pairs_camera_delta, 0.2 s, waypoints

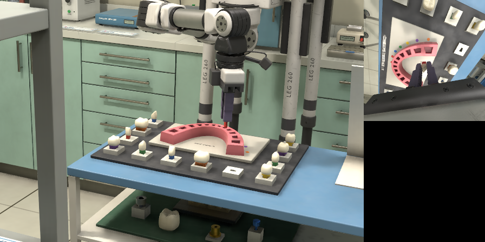R 107 -14 1458, -4 95 32, 15 32 -94, 14. Camera 554, 3 -95 -32

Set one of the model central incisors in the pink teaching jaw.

position x=-4 y=-16 z=+46 rotation rx=-0.5 ry=+20.2 rz=+6.3 grip=-5
